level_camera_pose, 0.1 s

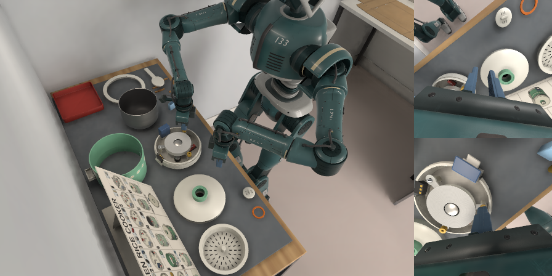R -48 967 793, 0 100 0, 10 0 100, 0. L 91 902 590, 0 100 0, -25 0 -97, 24. Base. Camera 1046, 4 79 61, 100 -5 0
R488742448500600500510500600000 L523725398500600500475500403024 B500500500

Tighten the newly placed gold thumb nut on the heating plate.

R488742448500600500458500591000 L523726398
